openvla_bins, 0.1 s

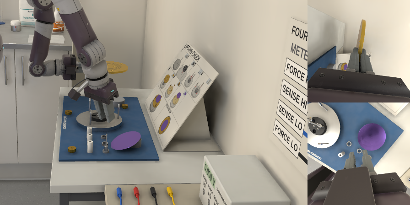R -145 41 1379, 13 80 59, 81 26 -53, 22. L -247 -145 1826, 95 -3 32, 8 -93 -35, 8. Base. Camera 642, 8 -93 -35

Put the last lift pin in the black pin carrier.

129 134 120 128 131 129 60 128 128 128 128 128 128 0 128 128 128
